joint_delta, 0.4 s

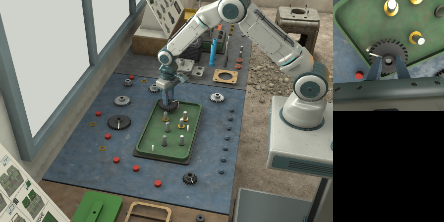R joints 7 47 -4 95 5 39 10, 601 -92 56, -1 0 -100, 39 92 0, 29. Torso joints 518. Base. Camera 282 1265 1039, 19 -78 -60, -97 -24 1

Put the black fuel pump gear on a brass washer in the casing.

R501510501499501490500472 B500500500
